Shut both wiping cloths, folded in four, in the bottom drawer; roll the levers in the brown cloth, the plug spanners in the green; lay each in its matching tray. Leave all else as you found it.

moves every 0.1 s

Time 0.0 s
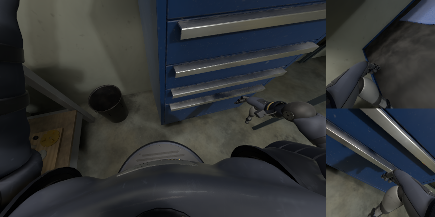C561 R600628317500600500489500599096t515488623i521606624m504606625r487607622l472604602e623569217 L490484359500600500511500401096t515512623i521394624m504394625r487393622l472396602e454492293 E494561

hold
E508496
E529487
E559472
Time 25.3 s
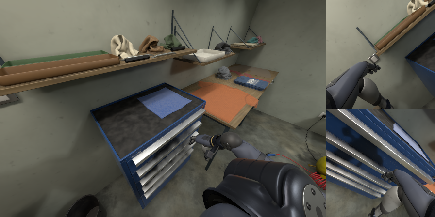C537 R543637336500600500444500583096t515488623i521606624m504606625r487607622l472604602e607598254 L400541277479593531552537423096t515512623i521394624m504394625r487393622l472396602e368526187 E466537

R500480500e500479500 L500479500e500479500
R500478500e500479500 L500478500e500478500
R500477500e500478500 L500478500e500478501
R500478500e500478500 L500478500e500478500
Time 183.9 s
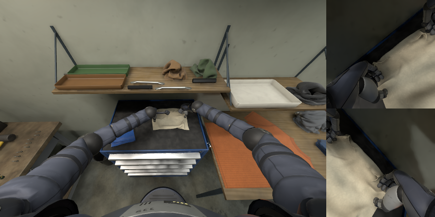C548 R535666384500600500471500596026t515525625i521566625m504565625r487566622l472568609e584595296 L478666374500600500504500400026t515475624i521434625m504434625r487434621l472432609e419604296 E500549

Rt500505500i500495500m500495500r500495500l500494500 Lt500495500i500505500m500504500r500505500l500505500
Rt500506500i500495500m500495500r500495500l500494500 Lt500495500i500505500m500504500r500505500l500505500
Rt500506500i500495500m500495500r500495500l501494500 L499505501t500495500i500505500m500504500r500505500l500505500
R500505500t500506500i500495500m500495500r500495500l501494500 Lt500495500i500506500m500504500r500505500l500505500
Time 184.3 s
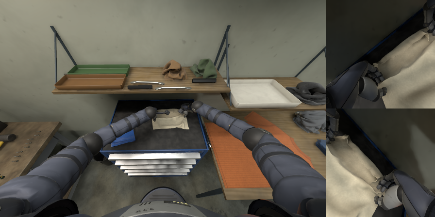C548 R534666384500600500471500596015t514530625i521560625m504559625r487559622l472560609e584595296 L478666374500600500504500400015t515470625i521440626m504439625r487440621l472438609e419604296 E500549

Rt500506500i500495500m500495500r500495500l500494500 Lt500495500i500506500m500504500r500505500l500505500
Rt501507500i500495500m500495500r500495500l500494500 Lt500495500i500506500m500504500r500505500l500505500
R501505501t501507500i500495500m500495500r500495500l500494500 Lt500495500i500506500m500504501r500505500l500505500
Rt501508499i500494500m500494500r500495500l500494500 Lt500494500i500506500m500504501r500505500l500505500
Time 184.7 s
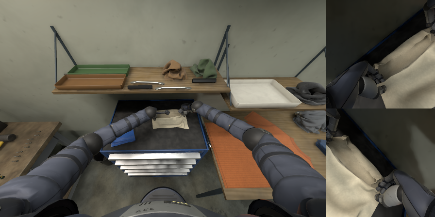C548 R534666384500600500471500596004t515535625i521554626m504554626r487553622l472553610e584595296 L478666374500600500504500400005t515465625i521446626m504444626r487447622l472445609e419604296 E500549

R501505501t501509499i500494500m500494500r500495500l500495500 Lt500494500i500507499m500505500r500505500l500505500
Rt500504499i500493499m500493499r500494500 L499505500t500493499i500506498m500506499r500505500l501505500
Rt500506499i500496499m500498499 Lt500498499m500506499r500504500l501504500
R501505500t501512497i499494498m500497498 Li500502499m500507499
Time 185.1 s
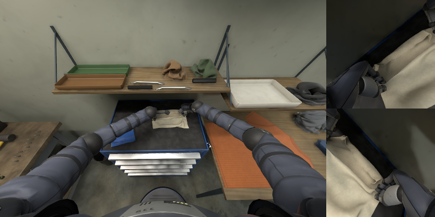C548 R534666384500600500471500596001t515536626i522552626m504551626r487547622l472549610e584595296 L478666374500600500504500400001t515465626i521452625m504448626r487452622l473450609e419604296 E500549

Rt501517495i499492497m500496498 L499505500t501490498i500503499m500502499
Lt501484496i499504498m500502498
Lt501482495i499505498
Li499506498
Lm500503499
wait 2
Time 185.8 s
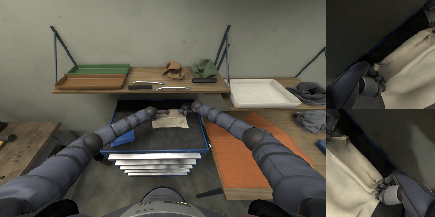C548 R534666383500600500471500596000t515537626i522552626m503552626r487546622l472549610e584595296 L478666374500600500504500400000t515464626i521451625m503449625r487453622l473451609e419604296 E500549

hold
R501503500501500501500t502521493i498488496m501493497 L498503501502500500500t502478493i499510496m501504498
R501501499504500501500t503526490i498486494m501492496 L498500500504500500500t503473490i499513495m501505497
R501497496506500502500t503527489i498485494 L499496498506501501500t503473489
R501493494508500503500 L500491496507502501500t502473489i498514494m501506497
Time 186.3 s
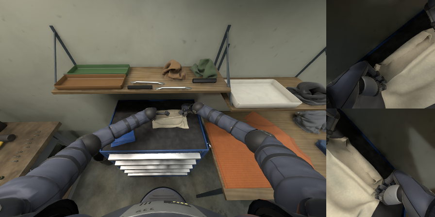C548 R535665382499600505470495595000t515537626i521550625m503552627r487546622l472549610e587596293 L478665373500600505504505400000t516462625i524450625m504450625r487453622l473451609e418605294 E500549

R501488490510500503500t503528489m502491496 L499486493509502500500
R501485488511500504500 L499483491510502500500
R501484486511500504500 L499483491510501500500i494511495
R501483485511501503500 L500483490510502500500
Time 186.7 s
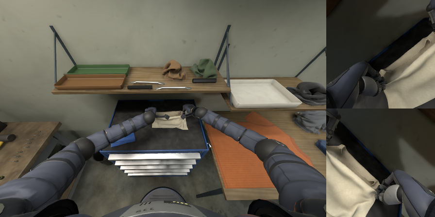C548 R535659378493598521471478593000t514537626i521550625m505552627r487546622l472549610e594599285 L478658371500598519501519402000t513461625i523451625m505449625r487453622l473451609e412606291 E500549

R501481482509502503500m500491495 L499481489509504500500
R501480479507503502500 L499479486508506500500e481496493
R500479476506504502500 L499478484507506500500
R499478475504504501500 L499477483506506499500
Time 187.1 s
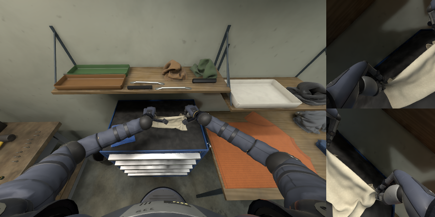C548 R535650370491594532476467591000t514537626i521550625m504552626r487546622l472549610e600603274 L477649366502595531494531405000t514460625i525451625m505448625r487453622l473451609e404606287 E500549

R499477476504504501500 L499477482506507499500
R500476478504504501500e511498486 L498475484506507499500
R500475481503503501500 L498475487505505500500
R499474484503501500500 L499474490504504500500
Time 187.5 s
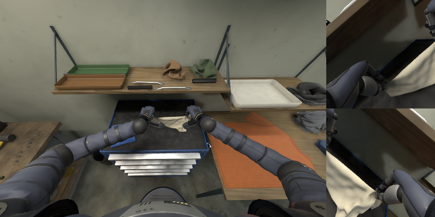C548 R535641362492592538481461590000t514537626i521550625m504551626r487546622l472549610e605603268 L477640360506592538486538409000t514460625i525451625m505448625r487453622l473451609e397604284 E500549

R500474487503500500500 L500475493503503499500e490491502
R500475490503500501500 L500478494502502499500
R500480493 L500482496501502500500
R500485496501500500500 L500487498501502500500
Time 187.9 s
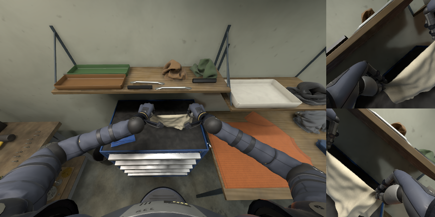C548 R534629356491590542482457589000t514537626i521550625m504551626r487546622l472549610e608600266 L477629356508591542483542411000t514460625i525451625m505448625r487453622l473451609e393600284 E500549

R500491498 L500492499
hold
hold
hold
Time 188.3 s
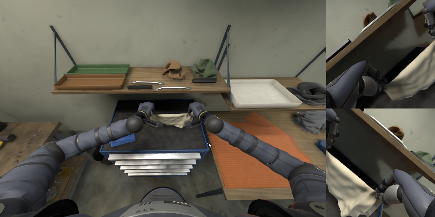C548 R535626355492590542482457588000t514537626i521550625m504551626r487546622l472549610e609599266 L477626356509590542482543412000t514460625i525451625m505448625r487453622l473451609e392600284 E500549

hold
hold
R500500500
hold
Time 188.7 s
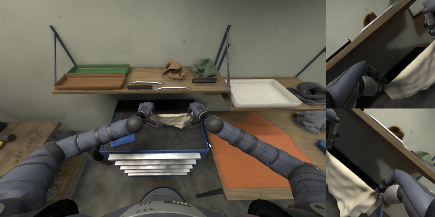C548 R535627356491590542482457588000t514537626i521550625m504551626r487546622l472549610e609599266 L477627356509590542482543412000t514460625i525451625m505448625r487453622l473451609e392600284 E500549

hold
hold
hold
hold
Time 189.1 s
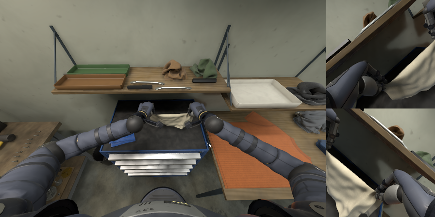C548 R535627356491590542482457588000t514537626i521550625m504551626r487546622l472549610e609599266 L477627356509590542482543412000t514460625i525451625m505448625r487453622l473451609e392600284 E500549

L500500500
hold
hold
hold
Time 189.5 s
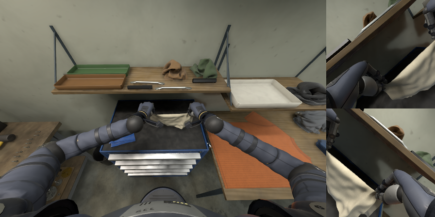C548 R535627356492590542482457588000t514537626i521550625m504551626r487546622l472549610e609599266 L477627356509590542482543412000t514460625i525451625m505448625r487453622l473451609e392600284 E500549

hold
hold
hold
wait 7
R501496495498500500500 L500496494498500501500
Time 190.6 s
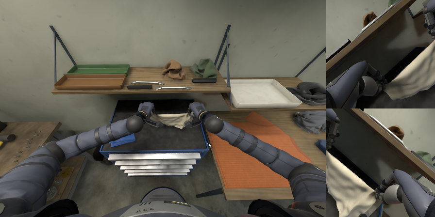C548 R535627356492590542482457588000t514537626i521550625m504551626r487546622l472549610e609599266 L477627356509590542482543412000t514460625i525451625m505448625r487453622l473451609e392600284 E500549

R501491488495499499500 L500491487495501501500
R501484480492498498500 L500485479492502502500
R500481473490497497500 L500481472490503503500
R499478471489496497500 L501478469489504503500e496485509
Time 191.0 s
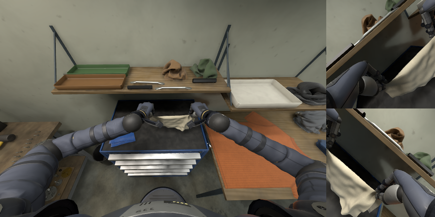C548 R535621347493594532479467592000t514537626i521550625m504551626r487546622l472549610e612594267 L477621347507594532478533408000t514460625i525451625m505448625r487453622l473451609e391597286 E500549

R499478471488496497500 L501478469489504503500e498484511
R499478471488497497500 L500478470488503503500
R500480472488497497500 L500480472488503503500
R501484478490497498500 L501484478491503503500
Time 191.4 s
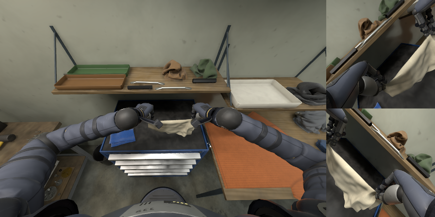C548 R535612334496599516473484595000t514537626i521550625m504551626r487546622l472549610e615588270 L477612334504599516473516405000t514460625i525451625m505448625r487453622l473451609e391591290 E500549

R501490484493498499500e503489505 L501488484494502502500
R501495492 L500494492496501501500
L500498498
R500500500
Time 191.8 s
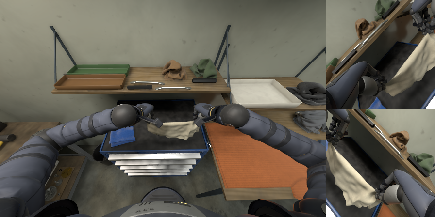C548 R535609330496599510471490595000t514537626i521550625m504551626r487546622l472549610e616584271 L477609330503599510470510405000t514460625i525451625m505448625r487453622l473451609e392590293 E500549

hold
hold
hold
R501476500 L500475499
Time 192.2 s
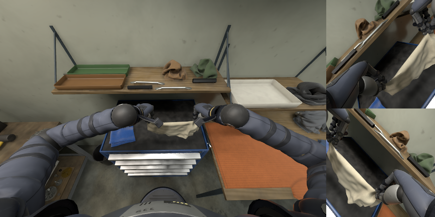C548 R535609330496599510471490595000t514537626i521550625m504551626r487546622l472549610e616585271 L477609330503599510471510405000t514460625i525451625m505448625r487453622l473451609e392590292 E500549

R501464501 L499462499
R503513501 L499514499e495504493
R503563499 L498566499e486525471
R502515498 L497517498e494506492
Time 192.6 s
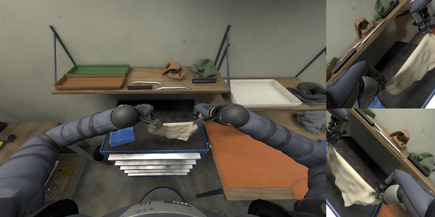C548 R536614330496599509471490595000t514537626i521550625m504551626r487546622l472549610e616586268 L477614329503600509471510405000t514460625i525451625m505448625r487453622l473451609e391591290 E500549

R501448498 L498448499e507478521
R500486500 L501485499e503494506
R500553499 L503553499e495522480
R500515498 L502516500e500508495
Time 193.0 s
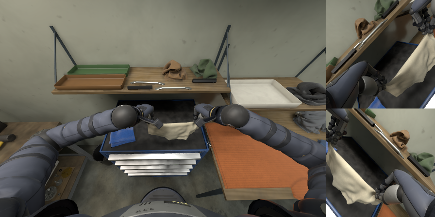C548 R535614330496599509471490595000t514537626i521550625m504551626r487546622l472549610e616586268 L477614329503600510471510405000t514460625i525451625m505448625r487453622l473451609e391591291 E500549

R500447499 L501449501e509478522
R500484499 L500487502e502494505
R499556497 L499559501e491524476
R498541496 L499542499
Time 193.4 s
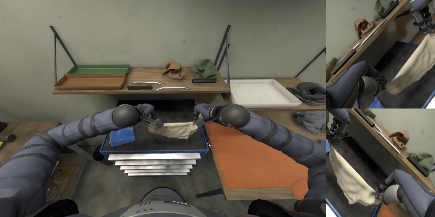C548 R535614329496599509471490595000t514537626i521550625m504551626r487546622l472549610e616586268 L478614330503600510471510405000t514460625i525451625m505448625r487453622l473451609e392592291 E500549

R498485498 L499485497
R499472500 L499472498
L500490499
hold
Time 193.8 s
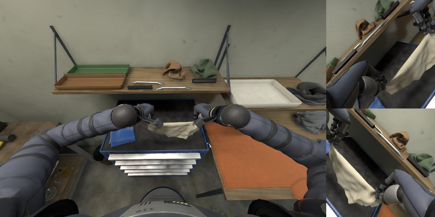C548 R535609329496599510471490595000t514537626i521550625m504551626r487546622l472549610e616585270 L477609329503599510471510405000t514460625i525451625m505448625r487453622l473451609e392590293 E500549

hold
R500500500
hold
hold
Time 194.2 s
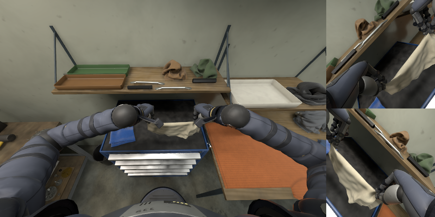C548 R535609329496599510471490595000t514537626i521550625m504551626r487546622l472549610e616585270 L478609329503599510471510405000t514460625i525451625m505448625r487453622l473451609e392590293 E500549

hold
hold
hold
hold
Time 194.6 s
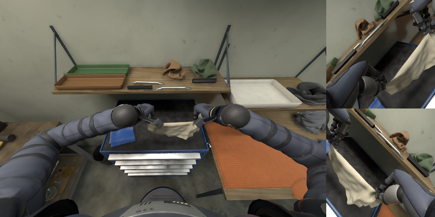C548 R535609329496599510471490595000t514537626i521550625m504551626r487546622l472549610e616585270 L478609329503599510471510405000t514460625i525451625m505448625r487453622l473451609e392590292 E500549

hold
hold
hold
hold
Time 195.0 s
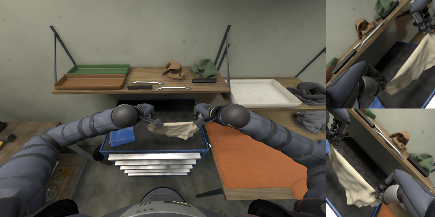C548 R535609329496599510471490595000t514537626i521550625m504551626r487546622l472549610e616585270 L478609329503599510471510405000t514460625i525451625m505448625r487453622l473451609e392590293 E500549

hold
hold
hold
hold
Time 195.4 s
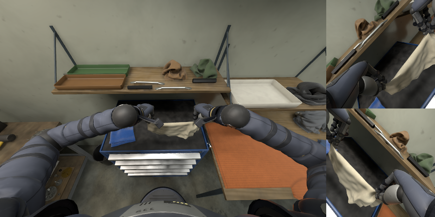C548 R535609329496599510471490595000t514537626i521550625m504551626r487546622l472549610e616585270 L478609329503599510471510405000t514460625i525451625m505448625r487453622l473451609e392590292 E500549

hold
hold
hold
hold
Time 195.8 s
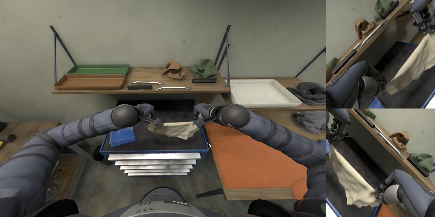C548 R535609329496599510471490595000t514537626i521550625m504551626r487546622l472549610e616585270 L478609329503599510471510405000t514460625i525451625m505448625r487453622l473451609e392590292 E500549

hold
hold
hold
hold
hold
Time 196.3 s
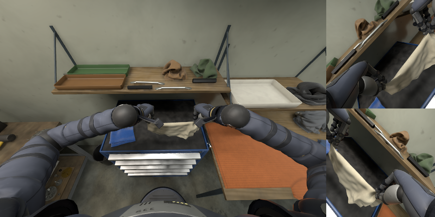C548 R535609329496599510471490595000t514537626i521550625m504551626r487546622l472549610e616585270 L478609329503599510471510405000t514460625i525451625m505448625r487453622l473451609e392590292 E500549

Lt502485494i495507497m499500499r499493501l498494502
Lt501508500i497487502m499488501r499482502l496481503
Lt501528500i498468501m500470500r499470501l500467500
Lt502532500i500467500r499468500l501472499
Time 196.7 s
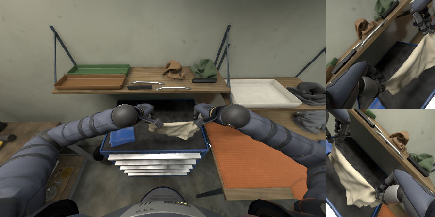C548 R535609329496599510471490595000t514537626i521550625m504551626r487546622l472549610e616585270 L478609329503599510471510405016t515468625i523438627m504435626r486435623l469432612e392590292 E500549

Lt500525499i498478498r502480498l502482498
Lt500511499i498490498m500491499r502490498l502491498
hold
Lt500501500m500497500l501498499
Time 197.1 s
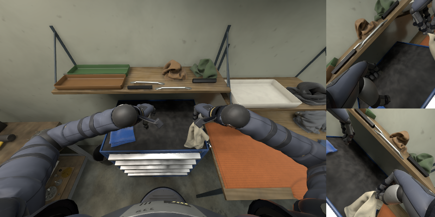C548 R535609329496599510471490595000t514537626i521550625m504551626r487546622l472549610e616585270 L477609329503599510470510405062t515492624i521415625m504415625r488414621l473412609e392590292 E500549

hold
hold
hold
hold
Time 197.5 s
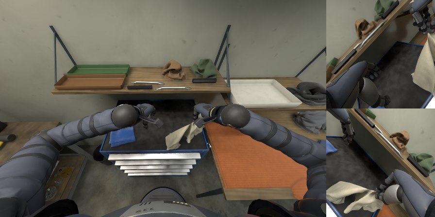C548 R535609329496599510471490595000t514537626i521550625m504551626r487546622l472549610e616585270 L477609329503599510471510405063t515492624i521414625m504414625r488414621l473412609e392590292 E500549

hold
hold
hold
R499498500 L497500499501502499500
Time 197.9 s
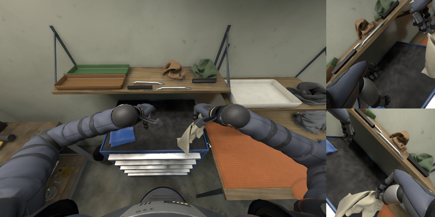C548 R535609329496599510471490595000t514537626i521550625m504551626r487546622l472549610e616585270 L477609329503599510471510405063t515492624i521414625m504414625r488414621l473412609e392590292 E500549

R499496501500499500500 L494499498502504499500
R498494501 L490499498503506498500
R498493501500499500500 L488499497503508498500
R497492501501498500500 L486499497504509498500
